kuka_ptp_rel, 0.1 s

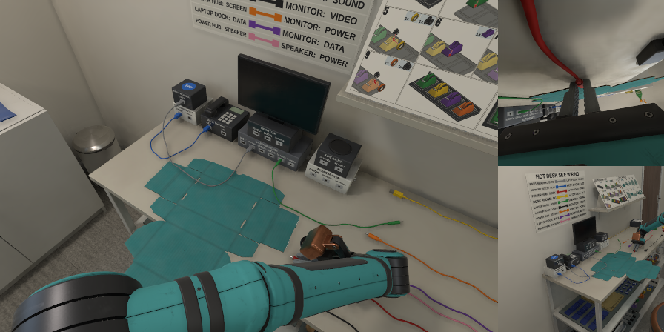R joints 28 7 114 38 94 -137, 577 -115 836, -12 76 -64, -99 -16 0, 10. Camera 226 -213 1555, 53 43 -73, 65 -76 3

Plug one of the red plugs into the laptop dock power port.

PTP_REL {A1 -0.11, A2 -0.26, A3 -0.35, A4 0.09, A5 0.42, A6 0.45}
GRIP(0.0)
